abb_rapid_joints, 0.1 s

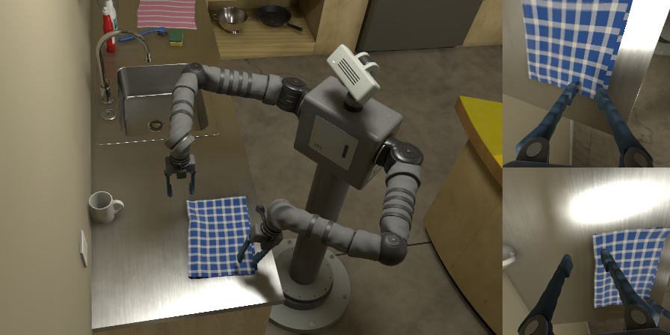R joints 105 54 -101 96 -117 110 134, 544 -320 117, 0 -1 -100, -79 61 0, 60. L joints 90 28 -93 104 -128 84 -78, 557 15 53, 28 -22 -94, -69 64 -35, 41. Camera 1343 523 1567, -55 -38 -75, -64 76 8
T_ROB_R: MoveAbsJ [104.9,53.5,-101.3,96.2,-116.6,109.7,133.9], vmax, fine, tool0;
T_ROB_R: g_MoveTo 60.5;
T_ROB_L: MoveAbsJ [90.2,27.6,-93.3,103.8,-128.1,84.1,-78.2], vmax, fine, tool0;
T_ROB_L: g_MoveTo 40.9;

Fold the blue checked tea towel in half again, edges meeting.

T_ROB_R: MoveAbsJ [105.0,53.5,-101.4,96.2,-116.7,109.7,134.0], vmax, fine, tool0;
T_ROB_L: MoveAbsJ [89.0,28.9,-94.1,105.5,-128.9,83.5,-77.4], vmax, fine, tool0;
